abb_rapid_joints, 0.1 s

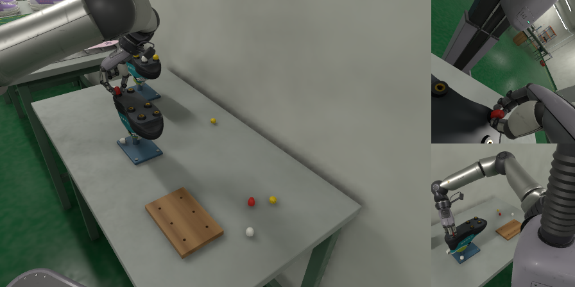R joints 122 48 42 89 149 78 70, 442 -180 184, 0 -1 -100, -61 79 -1, 9, tips 11 29 104, 20 50 105, 4 50 105, -8 36 47. Torso joints 778. Base. Camera -194 -743 619, 73 31 -61, 40 -92 2
MoveAbsJ [121.6,47.7,42.1,89.0,149.4,78.4,69.9], vmax, fine, tool0;
g_MoveTo 8.5;
Set_thumb [11.2,28.7,104.0];
Set_index [19.9,49.8,105.2];
Set_middle [4.3,49.8,104.7];
Set_ring [-8.2,35.9,46.9];
Set_torso [778.2];
Set_base [0.0,0.0,0.0];

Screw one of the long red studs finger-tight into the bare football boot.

MoveAbsJ [130.6,59.3,36.2,102.3,144.8,56.7,100.6], vmax, fine, tool0;
g_MoveTo 0.0;
Set_thumb [14.1,45.7,97.6];
Set_index [18.5,42.2,102.7];
Set_middle [4.4,43.4,102.0];
Set_ring [-8.2,35.1,47.5];
Set_base [0.0,0.1,0.0];
